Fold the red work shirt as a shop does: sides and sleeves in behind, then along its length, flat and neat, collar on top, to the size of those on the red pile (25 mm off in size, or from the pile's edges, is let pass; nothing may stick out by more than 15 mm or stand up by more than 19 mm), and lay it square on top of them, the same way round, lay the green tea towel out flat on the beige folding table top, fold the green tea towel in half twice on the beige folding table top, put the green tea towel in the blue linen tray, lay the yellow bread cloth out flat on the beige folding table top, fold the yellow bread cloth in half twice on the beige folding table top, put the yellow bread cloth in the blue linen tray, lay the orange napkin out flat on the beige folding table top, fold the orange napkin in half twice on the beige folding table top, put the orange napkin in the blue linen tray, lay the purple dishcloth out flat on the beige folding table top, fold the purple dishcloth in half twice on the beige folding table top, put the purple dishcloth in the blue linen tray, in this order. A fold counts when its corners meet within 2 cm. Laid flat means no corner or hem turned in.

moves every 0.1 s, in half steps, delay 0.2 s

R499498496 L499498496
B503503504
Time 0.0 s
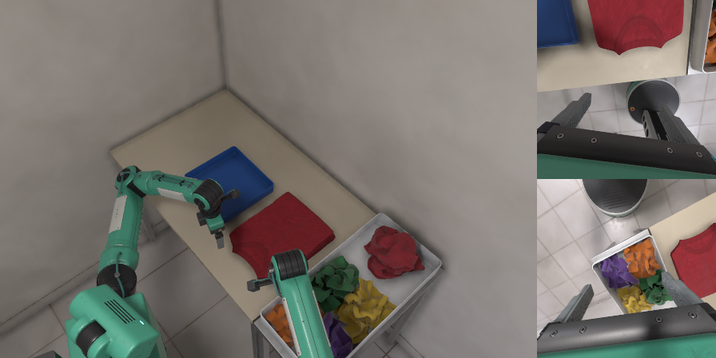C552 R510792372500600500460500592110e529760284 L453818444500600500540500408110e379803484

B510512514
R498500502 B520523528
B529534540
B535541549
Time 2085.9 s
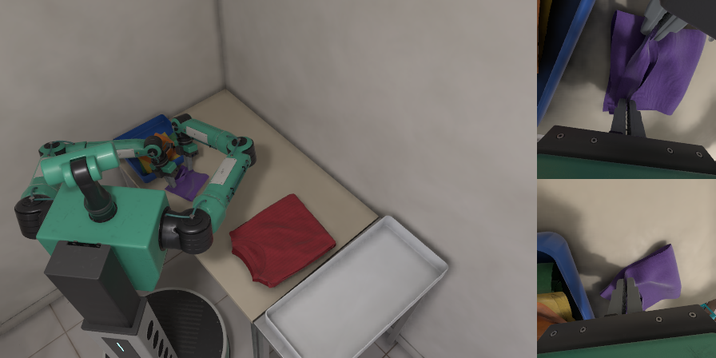C552 R409878561504592462571471436016e472804519 L395879538523596482585471457016e291821529

R500498498
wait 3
R498498498502500502500 L496500501502500502500
R496500501503500506500 L492500503505502505500
R494500503505500507500 L489500506505502507500
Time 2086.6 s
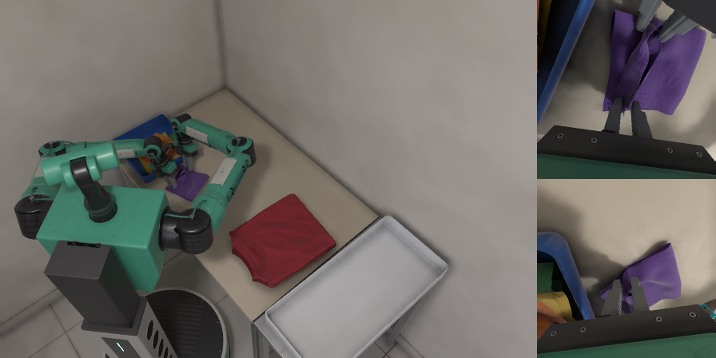C552 R409878561504593463571471436016e473804519 L394879538523596482586472457016e291821529

R492502503507500507500 L489500508507502507500
R489500506507500509500 L485502508509504509500
R487498508508500511500 L483500508509504509500
R487496508510500511500 L485498508510504511500
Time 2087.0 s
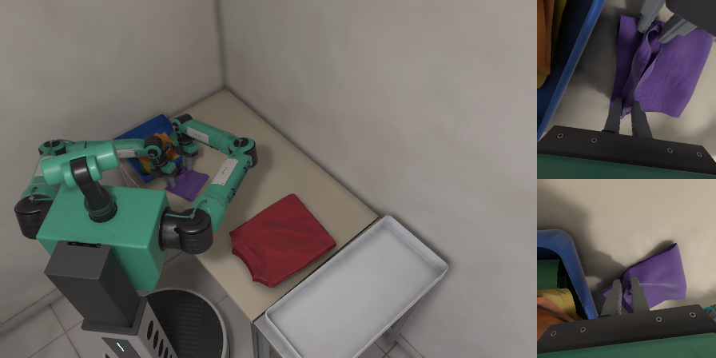C552 R407879562498594466573478435016e474804518 L392880540517598486586478454016e291819530

R487494508510498511500 L487494508510506511500
R489492508510498513500 L489492508510506513500
R493488505510498513500 L491488505512508513500
R496486503510498513505 L494486503510508513504
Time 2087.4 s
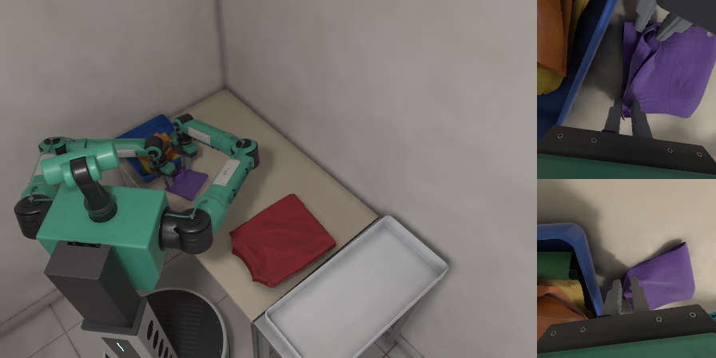C552 R405878564491596472575488435016e477805517 L389879542509599493585488449016e292816532

R498482498507498509500 L498482500507508509500
R501482496505498505505 L499480496505506505506
R501480496 L501480494502506502500
R503480495502498502505 L501480494502506502505
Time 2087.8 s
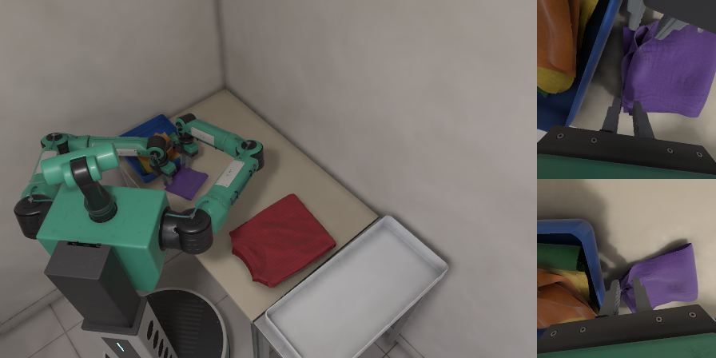C552 R404875565485596477576497435026e480804516 L388877542502600498583497445026e295813533

R505480493 L503480494
R507482493502498500505 L505480493500504502505
R507482493502498500500 L505480493500506502500
R505482493502498502503 L503480494502506502503
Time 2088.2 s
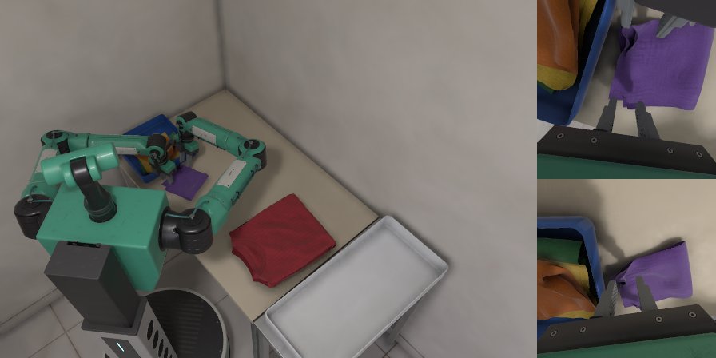C552 R405872564484596478577498436036e483803515 L389873541501600499581498442036e296810534

R505482493502498502500 L503482494502504500500
R505484493 L503484495500504500500
R503488495 L501488496
hold
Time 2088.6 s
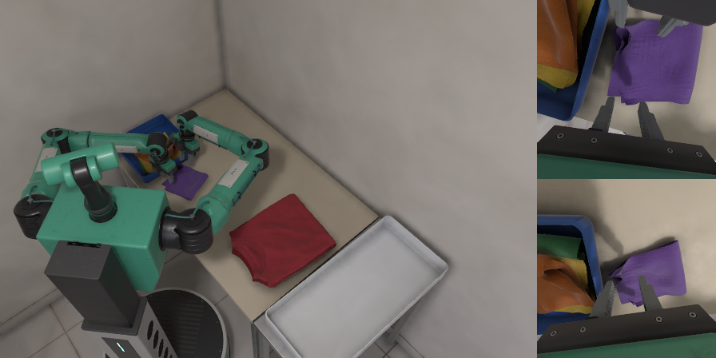C552 R406868563484597480578500437039e485801514 L390869540501600500579499439038e297808535

L500496498
R499498496500498500504 L500496498502500500505
hold
R500498498500500500497 L500498498500500500496
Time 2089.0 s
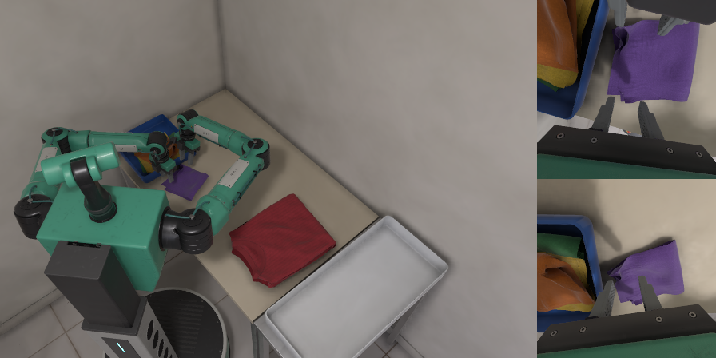C552 R407867563484597480578500438041e486800514 L390868540500600499579499438039e297807535

hold
hold
hold
hold
hold
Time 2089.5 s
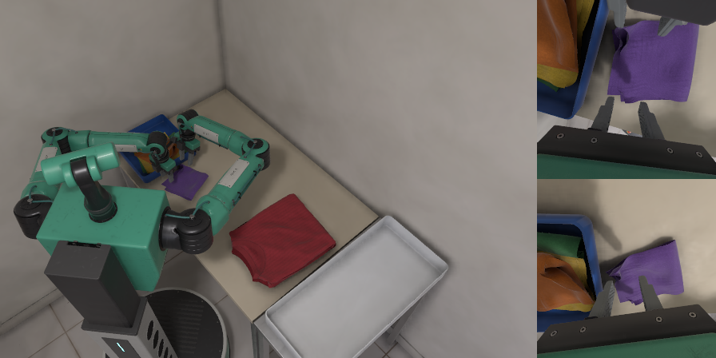C552 R407867563484597479578500438040e486800514 L390868540500600500579500438040e297807535

R497498496
hold
R498498498
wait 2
R500498500 L498500500500498500504
R499498504500498500500 L498502500500494500500
R498496512500494500500 L495506505500488500500
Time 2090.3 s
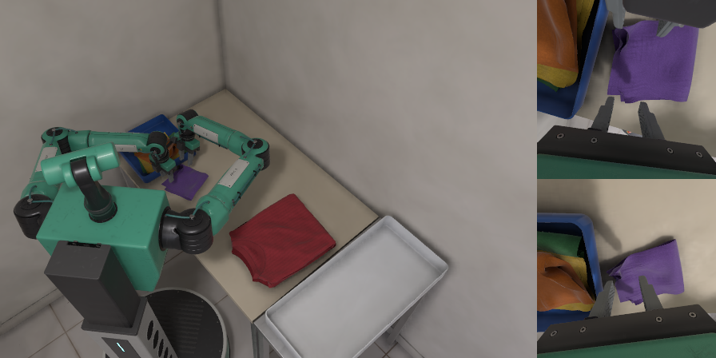C552 R406867563484597479578500438040e486800514 L390868540500600500579500438040e297807535

R498496518498490502500 L493510507500482500504
R499496524498488502500 L489514510500476500500
R502496526498488502500 L489516510500472500500
R503496524498488500500 L489520510500472500500
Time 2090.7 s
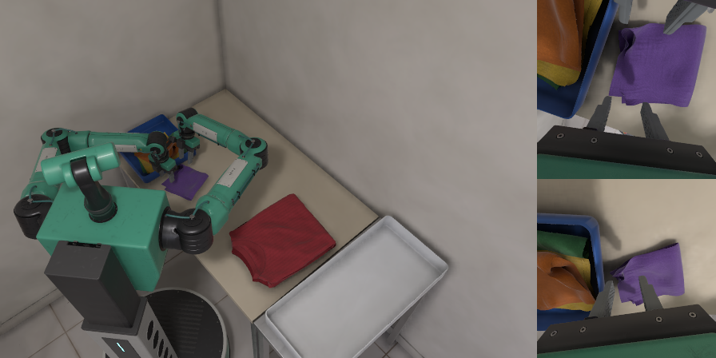C552 R406867566484596478581500442040e482801516 L389870542500600500584500446048e296809534

R507498519498488500500 L491522509500476500500
R508500513 L491524507500486498500
R511500509 L492526503499496496505
R514502502 L496526501
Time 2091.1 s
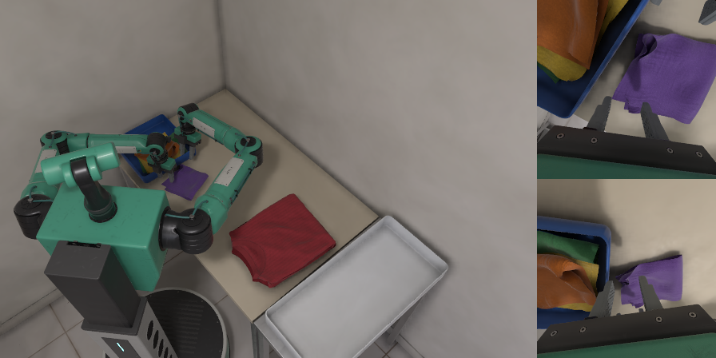C552 R407867571485596475586500449040e479801517 L387874544500600499592499462048e295811533

R512502498 L498522500500500498500
R510502497 L500516498500500498500
L500510498
R502498498
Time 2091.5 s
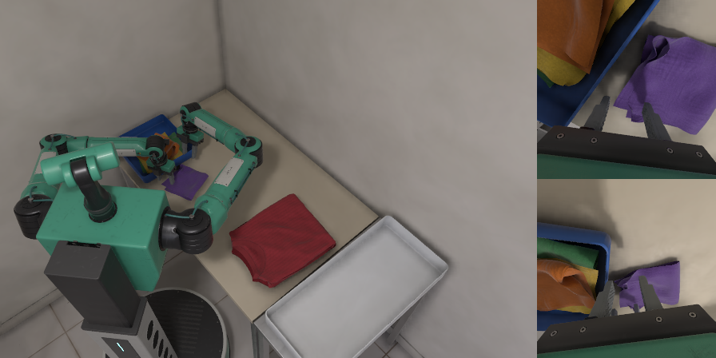C552 R410868572485596475586500449040e480801517 L386879545502600499593497463053e293814532

hold
L500498498500500500503
hold
L500498498500500500496
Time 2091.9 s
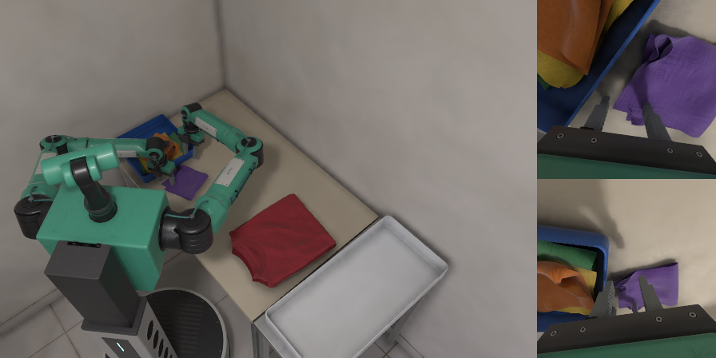C552 R410868572485596475586500449040e480801517 L386881545503600499593497463053e293815532

hold
hold
hold
L500500498
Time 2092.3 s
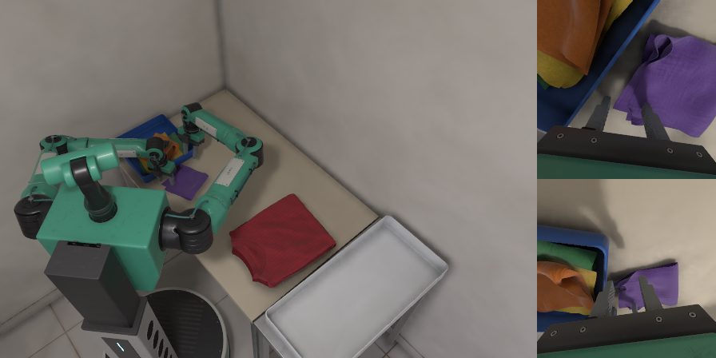C552 R410868572485596475586500449040e480801517 L386881545503600498593497463050e293815532

L500504498
L500508498
L500508498
L500506498
L500506498
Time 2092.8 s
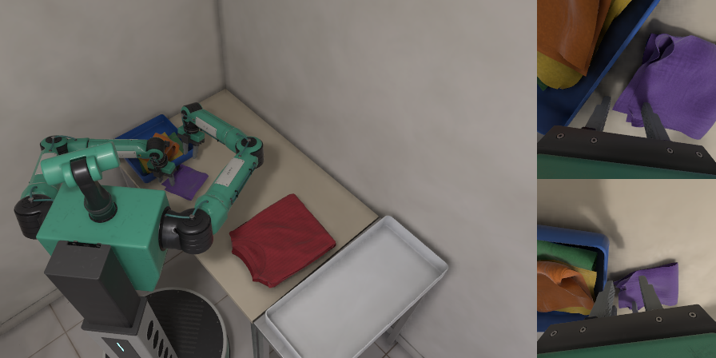C552 R410868572485596475586500449040e480801517 L386882545503600498593497463050e293815532

L500508498
L500510498
hold
L500508498
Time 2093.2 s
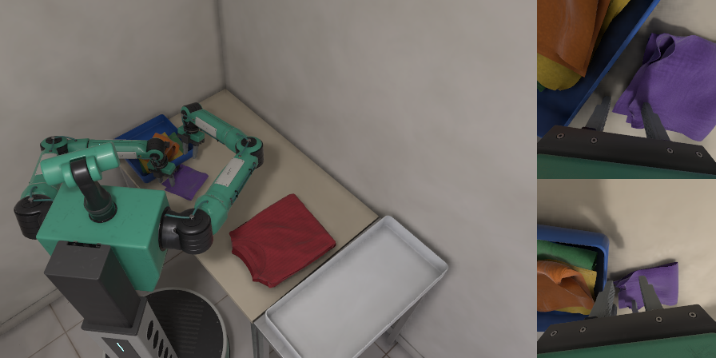C552 R410868572485596475586500449040e480801517 L386883545503600499593496463050e293816532

hold
L500506498
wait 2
L500506498500500500496
L501508496
L503508495500498498492
L503508495
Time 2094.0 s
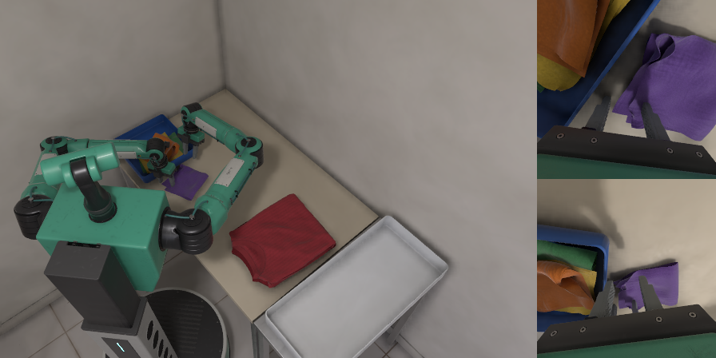C552 R410868572485596475586500449040e480801517 L386883545504600498593496463050e293816532

L503508495500500500496
L503508494
L503508494500500500497
L505508493
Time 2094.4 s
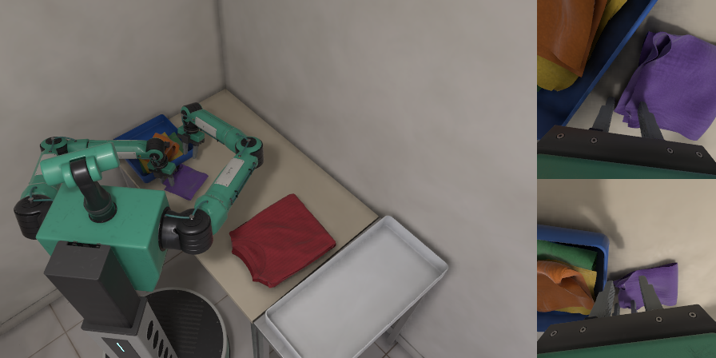C552 R410868572486596475586500449040e480801517 L387883545505600498593494464037e293817531

L503508494500500500496
L503508494
L503508494498500498496
L505508493
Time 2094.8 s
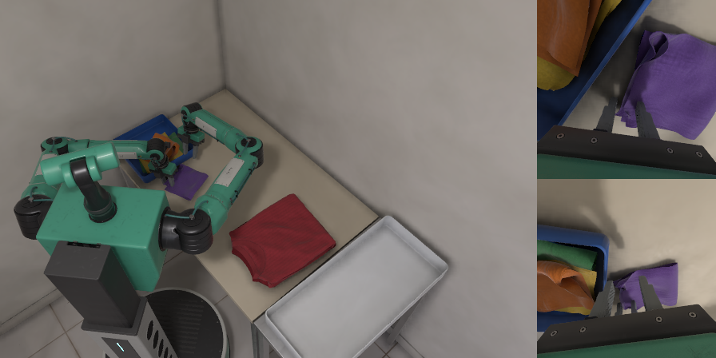C552 R410868572485596475586500449040e480801517 L388883544506600498593493464030e293817531

hold
L501508496500500500500
hold
hold
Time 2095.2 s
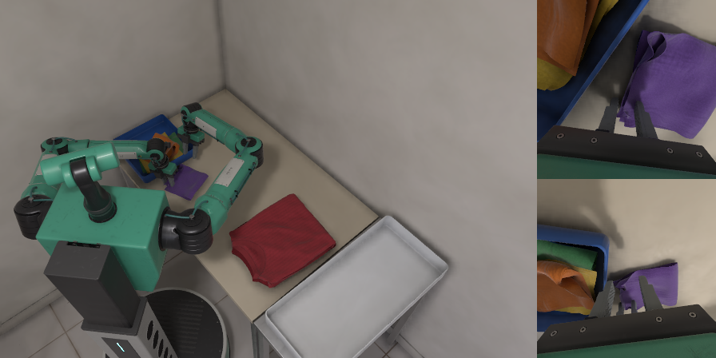C552 R410868572486596475586500449040e480801517 L389883544507600497593492464026e293817531

L501506496
L501504496
L501502496
L501500496
L499500496
L499500496
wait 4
L500498498500500502500
L500496500503500504500
L500496502503500508500
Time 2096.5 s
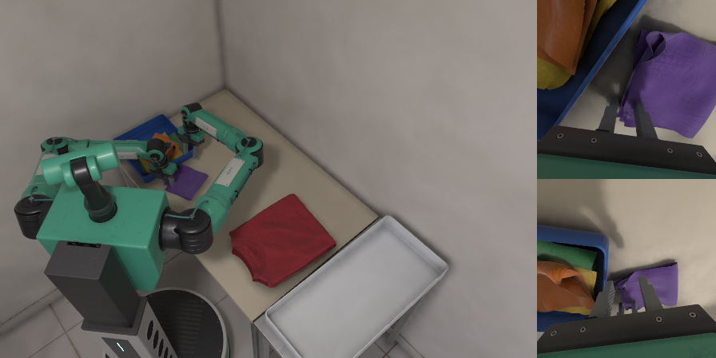C552 R410868572485596475586500449040e480801517 L389883544507600497593492464026e293817531

L502494502503500510500
L502494502503500508500
L500494502503500506500
L500496500
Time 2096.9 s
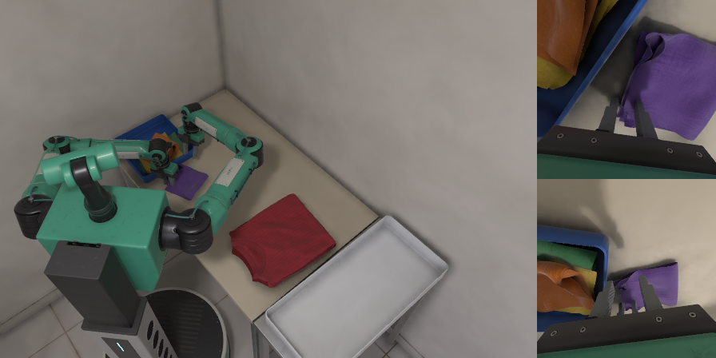C552 R410868572486596475586500449040e480801517 L389882544503600498593497464026e296816532

hold
hold
L500498498502500500497
L500498498502500500496
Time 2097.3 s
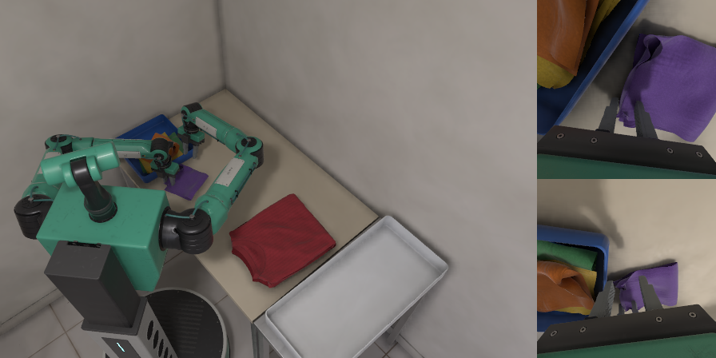C552 R410868572485596475586500449040e480801517 L389882544500600500593500464026e297815533

L500498498500500500490
hold
L502500498500500500506
hold
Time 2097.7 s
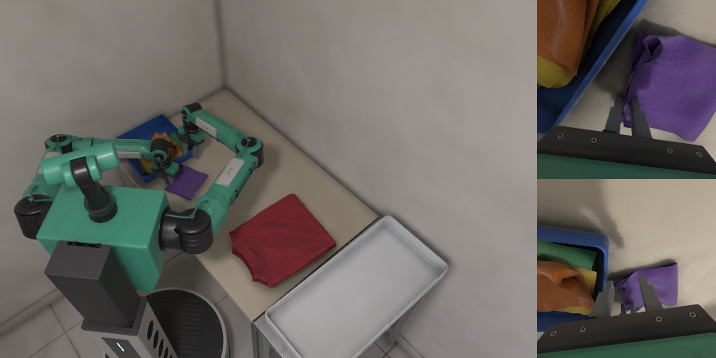C552 R410868572485596475586500449040e480801517 L389882544500600500593500464015e297815533

L502498498
L502498498500500500495
L503498495500500500490
L503498495
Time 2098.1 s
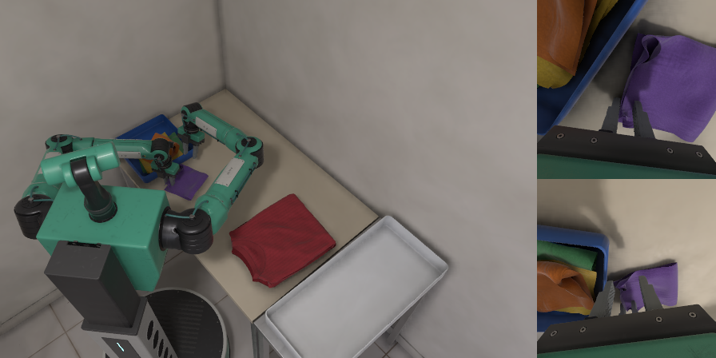C552 R410868572485596475586500449040e480801517 L390882544500600500593500464019e298815533

L503498495500500500494
L504500497500500500494
hold
hold
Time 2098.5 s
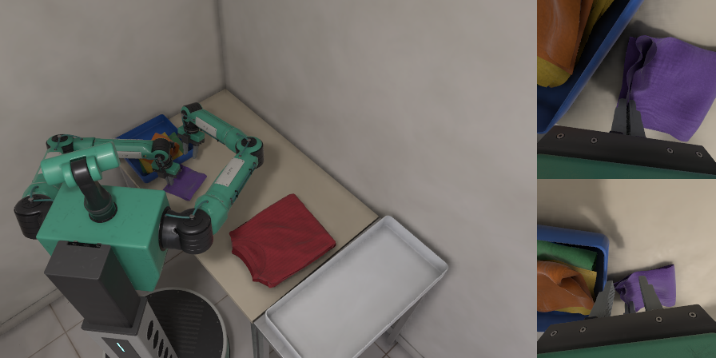C552 R410868572485596475586500449040e480801517 L391881544500600500593500464003e299815533

hold
hold
hold
L499500496
hold
L500500498
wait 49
L502498498
L501496496
L503492495
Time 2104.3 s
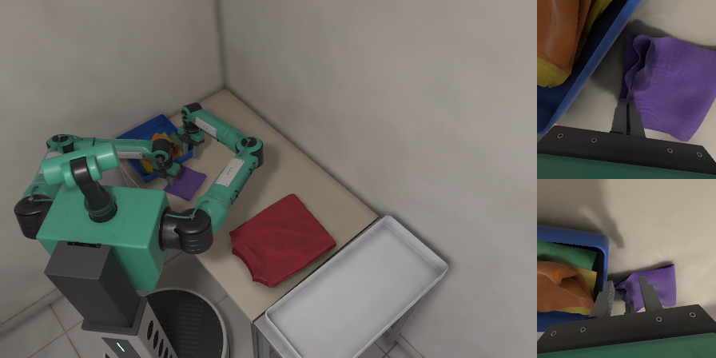C552 R410868572485596475586500449040e480801517 L391881544500600500593500464003e299815533

L505488495
L507486495
L509484495
L509484493
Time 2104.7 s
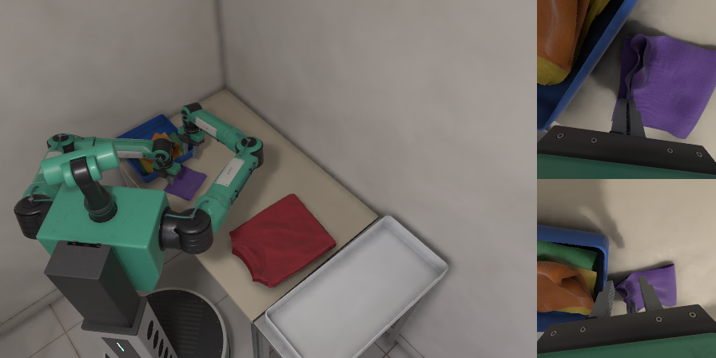C552 R410868572485596475586500449040e480801517 L392880543500600500593500464003e299815533

L511484492
L511484494
L511486494
L509488495
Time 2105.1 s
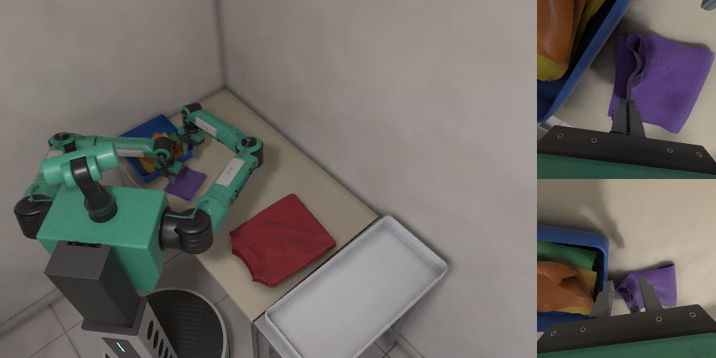C552 R410868572485596475586500449040e480801517 L394877542500600500593500464003e301813534

L507488495
L506490497
L504494497
hold
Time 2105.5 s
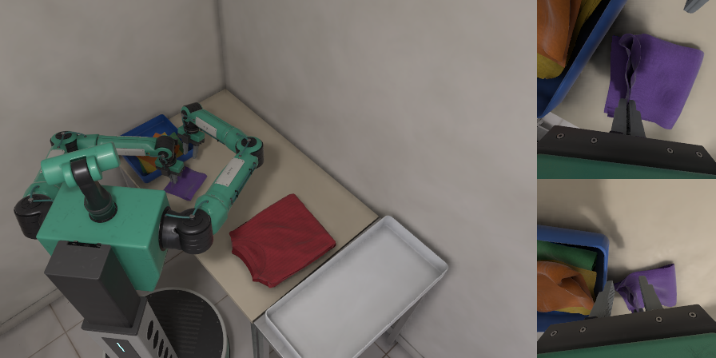C552 R410868572485596475586500449040e480801517 L396875542500600500593500464003e303812535

hold
R501498496500502500500
R505496493498506500500
R513496488498514502500 L499498496
R520496485498520502500
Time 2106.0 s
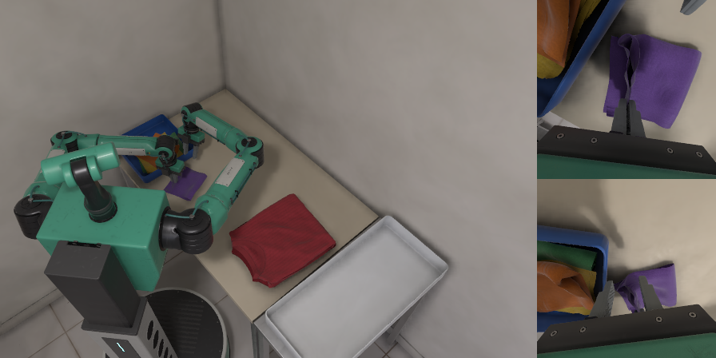C552 R411868572485596475586500448040e480801517 L396874542500600500593500464003e304812535

R526494480496526503500
R527492478496532503500
R529494478496534503500
R529494478496532503500
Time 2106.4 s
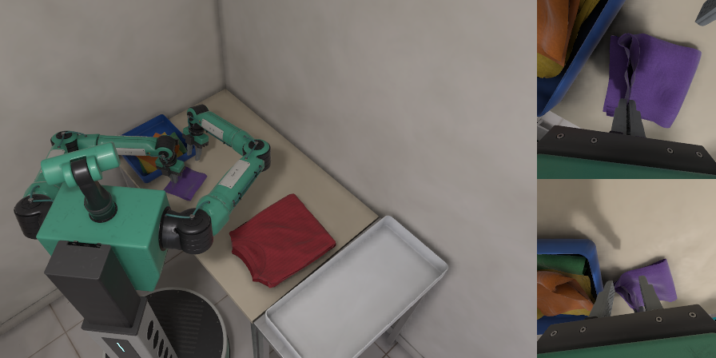C552 R415867569480595476576500435040e486801514 L396874541500600500593500464003e304812535

R527496474494532501500
R524498470494532501500
R520500467496532503500
R517500461499532504500
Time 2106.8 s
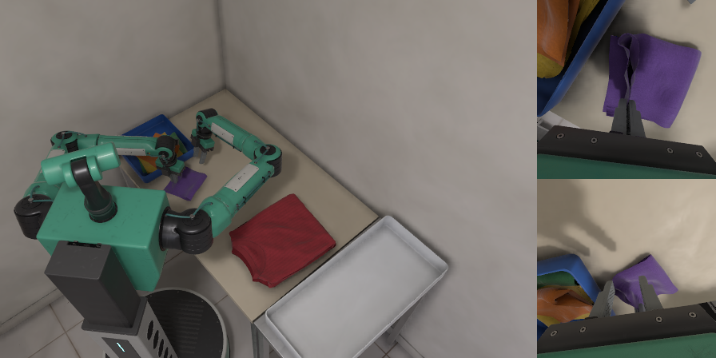C552 R421866564473594479559498419040e496801508 L396874541500600500593500464003e304812535

R512502456499532504500
R510504452501532504500
R505506451501532504500
R505508449501534504500
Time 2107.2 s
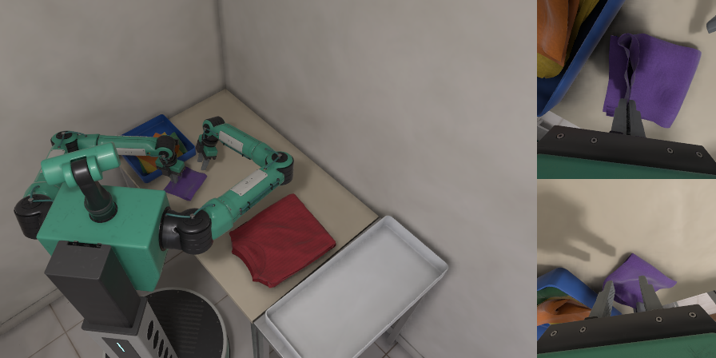C552 R424867556466593485538499408040e507802500 L396874541500600500593500464003e304812535

R503508447499532506500e539500458
R503508447501532506500
R502506453501528504500
R501504460498524502500
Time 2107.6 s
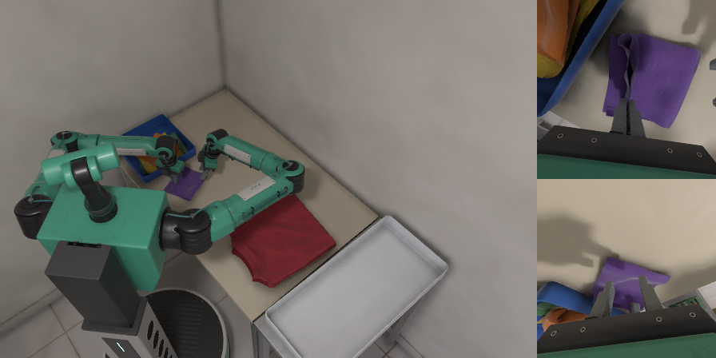C552 R426869544460591496512500401040e518802488 L396874541500600500593500464003e304812535

R500502472498516502500
R500500484500510502500
R499500492
hold
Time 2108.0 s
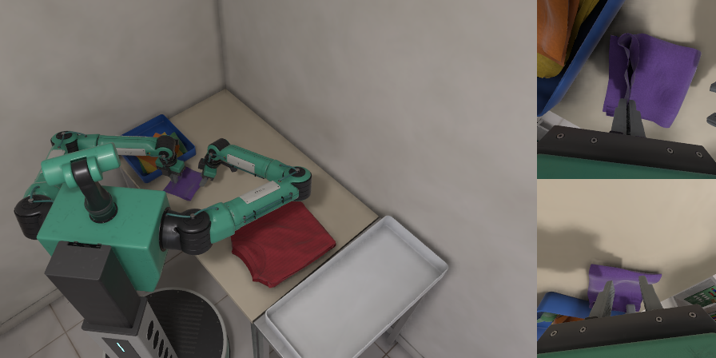C552 R426870538458591501499500400040e522803482 L396874541500600500593500464003e304812535

hold
R498498498
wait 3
R496498499
hold
hold
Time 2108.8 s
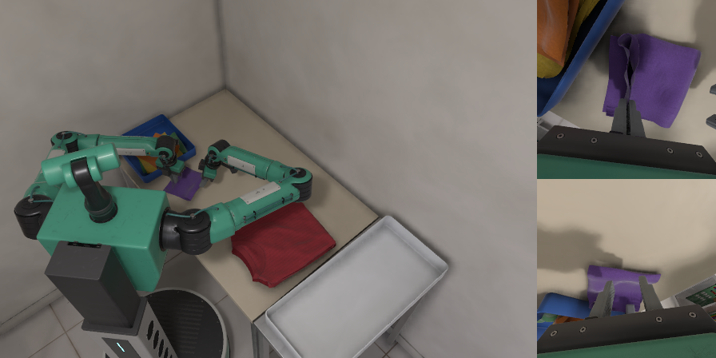C552 R426870538458591501498500400040e522803482 L396874541500600500593500464003e304812535

hold
L496500499
hold
L492504499
L490506497
L485510496
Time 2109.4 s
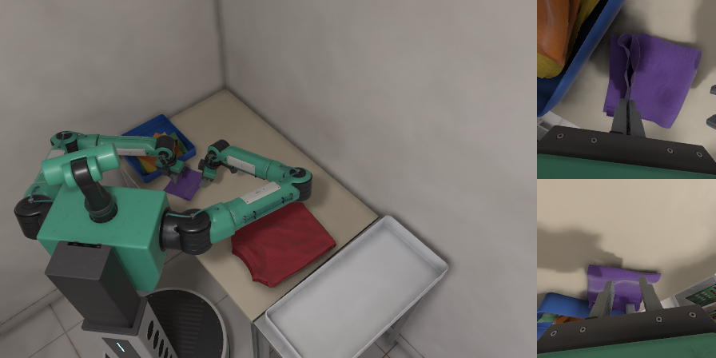C552 R426870538458591501498500400040e522803482 L396875541500600500593500464003e303812535

L483512496
L483514494
L485512494
L487512492
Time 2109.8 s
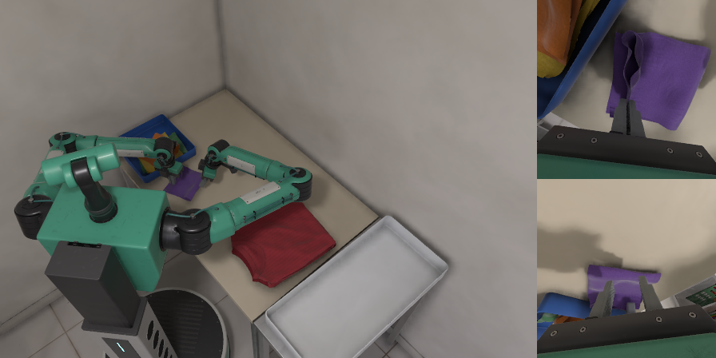C552 R426870538458591501498500400040e522803482 L394877541500600500593500464003e301813534

L489512491
L493510491
L495508491
L497506492
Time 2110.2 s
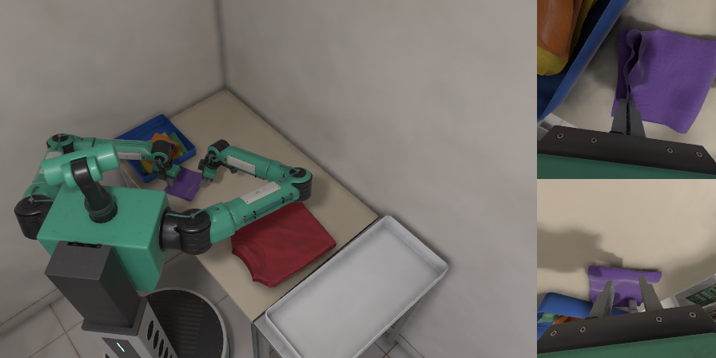C552 R426870538458591501498500400040e522803482 L391880540500600500593500464003e299815533

L499502494
L499500496
hold
hold
